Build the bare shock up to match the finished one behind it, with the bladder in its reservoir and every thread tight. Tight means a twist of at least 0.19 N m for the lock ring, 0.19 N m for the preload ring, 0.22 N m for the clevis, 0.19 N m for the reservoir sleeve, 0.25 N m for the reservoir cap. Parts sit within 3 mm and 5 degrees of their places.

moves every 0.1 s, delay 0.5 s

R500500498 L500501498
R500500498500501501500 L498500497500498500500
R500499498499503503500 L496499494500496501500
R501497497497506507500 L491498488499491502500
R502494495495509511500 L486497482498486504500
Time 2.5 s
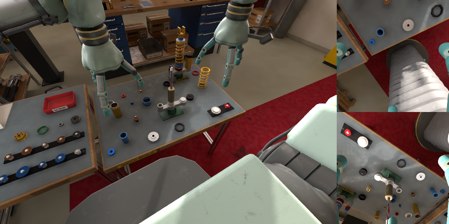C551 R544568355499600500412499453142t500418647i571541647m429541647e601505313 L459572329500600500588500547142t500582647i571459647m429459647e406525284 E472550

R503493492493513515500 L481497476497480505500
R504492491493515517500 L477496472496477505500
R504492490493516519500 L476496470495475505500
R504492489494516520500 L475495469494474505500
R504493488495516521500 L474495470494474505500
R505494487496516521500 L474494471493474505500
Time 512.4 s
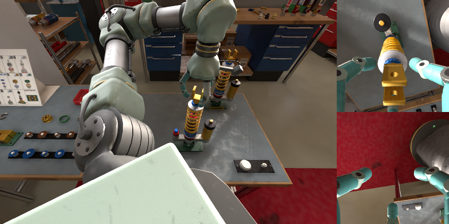C548 R612560185500600500425500566073t500456646i539522646m462522646e595533124 L524580339500600497535497407059t500537647i532481647m467481647e461537368 E561548

L499501499499425501500
L499501500499425501500
L499501499499425502500
L499501499499425502500
L499501498500425502500e504501501
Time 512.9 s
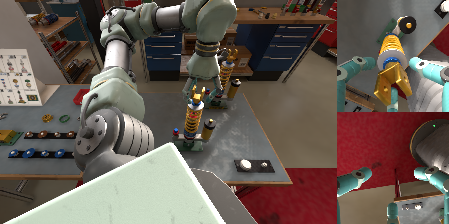C548 R612560185500600500425499566073t500456646i539522646m462522646e595533124 L524579339500600497598499480058t500537647i532481647m468481647e461538368 E561548

L499500499500425502500
L499500500500425502500
L499501500499425502500
L499502500499424502500
L499502500499424502500
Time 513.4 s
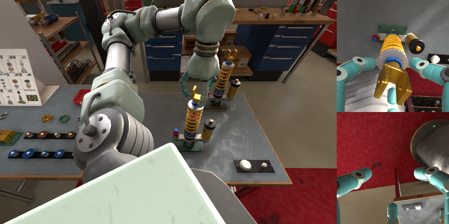C548 R612560185500600500425500566073t500456646i539522646m462522646e595533124 L525580339501600497577501564058t500537647i532481647m468481647e462540368 E561548

L500501499499425502500e504502501
L499501499499425502500
L499501499499429502500
L499501499500447501500
L499501499500469501500
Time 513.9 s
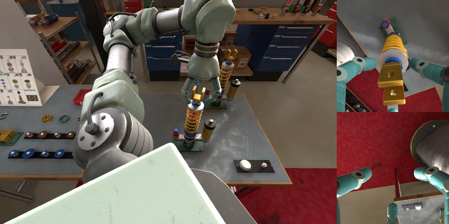C548 R612560185500600500425500566073t500456646i539522646m462522646e595533124 L524580340501600498488503599058t500537647i532481647m468481647e462542369 E561548

hold
hold
hold
hold
Lt500495500i496502500m504503500
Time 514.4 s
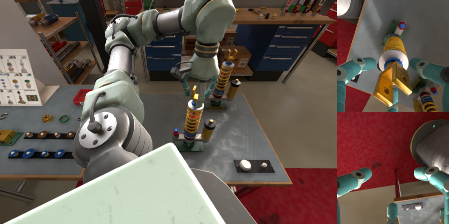C548 R612560185500600500425499566073t500456646i539522646m462522646e595533124 L524580340501600498413502549058t500537647i532481647m468481647e463544369 E561548

L499500500500502500500t500488500i489506500m511507500
Lt500488500
L500500500500507499500t500487500i489506500m511506500
L500500500500524499500t500493500i489507500m511506500
L500500500500546498500t500501499i489507500m501500499
L500501499501563498500t500494498i496502498m505503498
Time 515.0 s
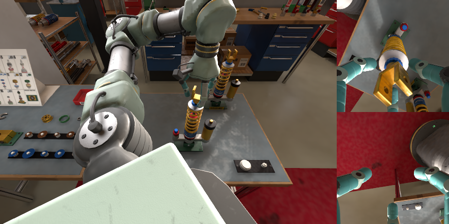C548 R612560185500600500425500566073t500456646i539522646m462522646e595533124 L524580340501600498412502547049t500532647i528483647m472484647e463544369 E561548

L500501499501572498500t500488496i491505494m512506494
L500501499501574498500t500483494i485508490m519509491
L500501499501575498500t500482493i483509490m519509491e499492499
L500501498501575498500t500484493i482510490
L500500497501576498500m517507492
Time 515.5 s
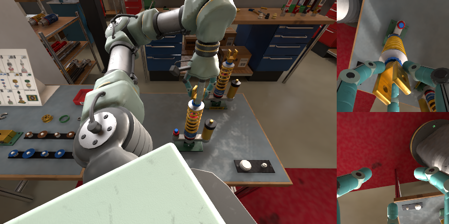C548 R612560185500600500425500566073t500456646i539522646m462522646e595533124 L524579340501600497428503569033t500526648i519489649m478488648e463543369 E561548

L499500497500576498500
L499500497500576498500
L499500497500576498500
L498500498501576498500
L498500498501576498500t500486494m518505492
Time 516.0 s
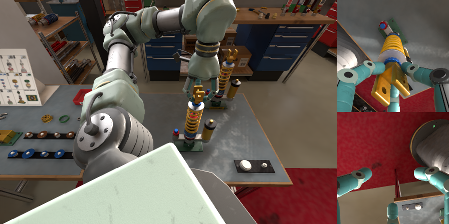C548 R612560185500600500425500566073t500456646i539522646m462522646e595533124 L525580340501600498526502596028t500522647i519489647m481491647e462541368 E561548

L498500499501575498500e499493499
L498500499500575498500
L498500500500575498500
L499500501500575498500
L499500501501575498500
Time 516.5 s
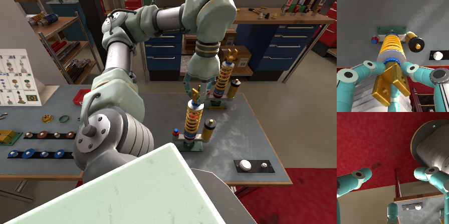C548 R612560185500600500425500566073t500456646i539522646m462522646e595533124 L525580339501600497592500539028t500522647i519489647m480491647e462540368 E561548

L499500501501575498500
L499500501501576497500m519504492
L499500502500576497500e498493498
L499500502500576497500
L499500502500575498500
